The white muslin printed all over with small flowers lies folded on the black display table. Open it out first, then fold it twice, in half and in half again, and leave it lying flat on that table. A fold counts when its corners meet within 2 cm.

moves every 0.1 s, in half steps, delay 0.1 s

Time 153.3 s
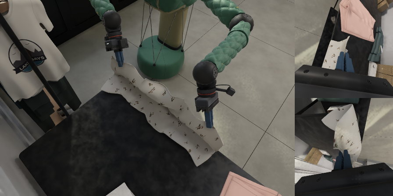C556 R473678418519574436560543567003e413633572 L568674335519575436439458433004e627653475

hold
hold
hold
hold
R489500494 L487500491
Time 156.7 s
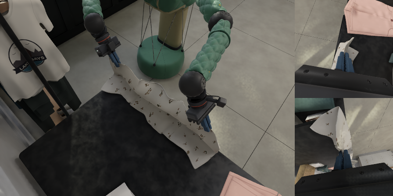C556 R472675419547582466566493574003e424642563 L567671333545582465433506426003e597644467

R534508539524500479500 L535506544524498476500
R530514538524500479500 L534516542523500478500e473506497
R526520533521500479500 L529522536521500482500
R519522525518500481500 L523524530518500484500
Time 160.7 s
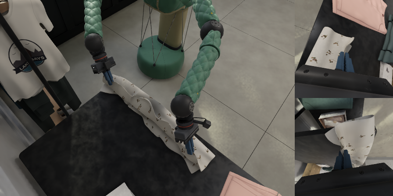C556 R460698405532580450566519573003e428653560 L552698316525578443437468429003e589657466

hold
R500496503498500501500
hold
hold
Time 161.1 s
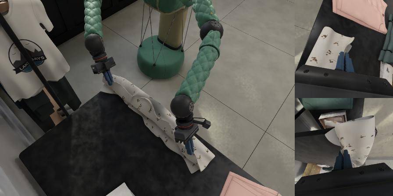C556 R459698405532580450566519573003e429653560 L552698316525578443437468429003e588657466

hold
hold
R500496506
L500494506497500500500
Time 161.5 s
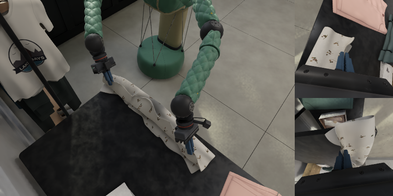C556 R459698405532580450566519573003e428653560 L552698316525578443437468429003e588657466

R496492501495500504500 L494488500493500504500
R490488495492500507500 L488482492488500510500
R487488491489500509500 L481482484485500516500
R485492489488502510500 L479486481480502517500
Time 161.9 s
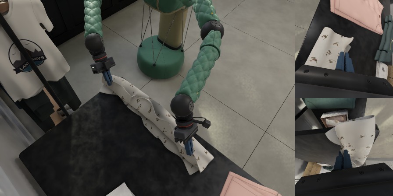C556 R458697403530579447565524572003e428653560 L549696314520576438439460432003e589657466

R488498489488502510500 L476494481479500518500
R488504489488500510500 L476502481479500518500
R488508492488500510500 L476512484482500516500
R489510494489500509500 L477518488486500512500
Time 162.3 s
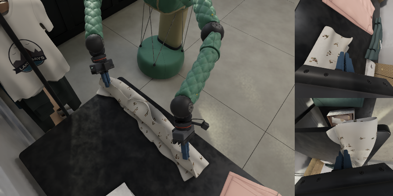C556 R455699400524577441563534570003e428654561 L544698309512568428444445438003e590660466

R495508494491498508500 L479516497491502508500
R506506495491496508500 L481514506495506504500
R519504494489492509500 L485510513502508499500
R529502494489490509500 L486506520506512495500
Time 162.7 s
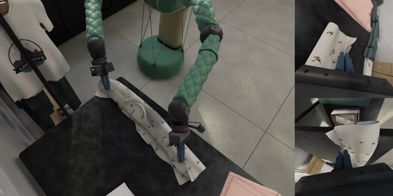C556 R456701398521574436559542569003e428655560 L541701308508566425444441442004e590663466

R524502495492492507500 L489502520506510495500
hold
L498502507503502497500
L498502504
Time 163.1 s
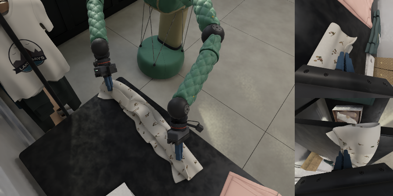C556 R459701397521573435555546569003e429656560 L539702310506567426441443443004e592663466

hold
hold
hold
R499498511503502497500 L513500509506498495500
R496498520508504493500 L529500515511494491500
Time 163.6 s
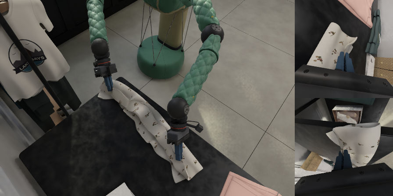C556 R459701397521573435556546569003e429656560 L540702311507568427441444442004e591663466

R495498525511506491500e513508494 L541498520514492485500
R498498528512508490500 L546500526517492483500
R502498527512506490500 L545500530517494483500
R504500526514506488500 L542502533518494484500
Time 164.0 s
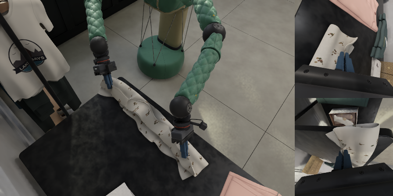C556 R458701402523576439561537569003e425654562 L548701315516573434439454435004e594661467

R507500520514502488500 L535502531517496486500
R509498516511502491500 L526502527515498487500
R508500512508500493500 L517502520
L509502511506500495500
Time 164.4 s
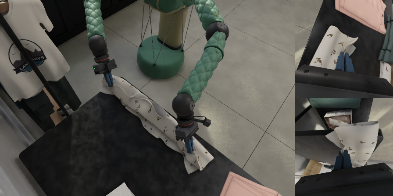C556 R459701404526578443564529571003e425654562 L553701319522577440437464431004e597660467

hold
L501502504
hold
hold
hold
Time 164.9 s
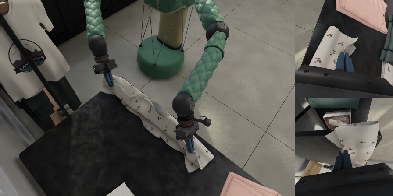C556 R459701405527578444564529571003e425655562 L553702319523577440437465431004e597660467

R503498503502500499527 L502502506503500497527
hold
hold
hold
hold
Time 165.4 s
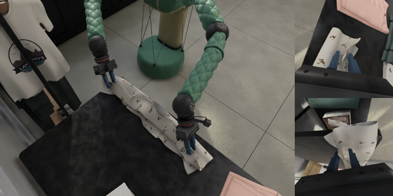C556 R460702404527579444564528571030e426655562 L553703319524577441437466430031e597660467

hold
L500490506
R498492507 L500492506
R498488510 L497486508
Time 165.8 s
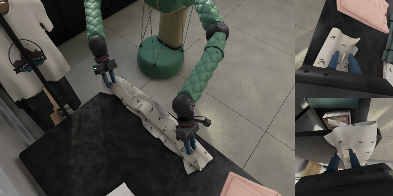C556 R459701405527578444565528571030e425655562 L553702319524577441437466430031e597660467

R495478515 L495476515
R493464519 L493464519
R489456518e510488496 L493454519e480490496
R495458515500504497496 L496456517500504497497e478488496
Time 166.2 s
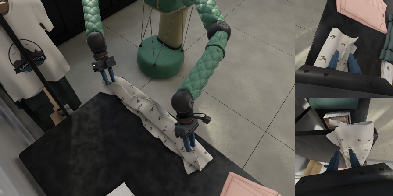C556 R458696407527578444565528571030e421651564 L552697322524577441437466430031e600657467

R501466513503510495500 L499466514503512495500e479494497
R509478511506518489491 L506478510506520489500e480500496
R518490506507524483500 L512490505507524483496e479504497
R523494502508526482495 L517494501507528483492
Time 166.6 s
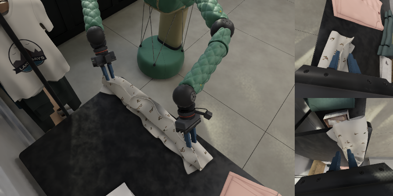C556 R459692408527578444574521564021e420646565 L553692323522578441427474438024e603655468

R530498501508528482500 L520496499507530483500
R537496500507526483496 L526496496508530482496
R538496498505524485500 L529496494508530482500
R528498499505518488500 L532494494507528483497
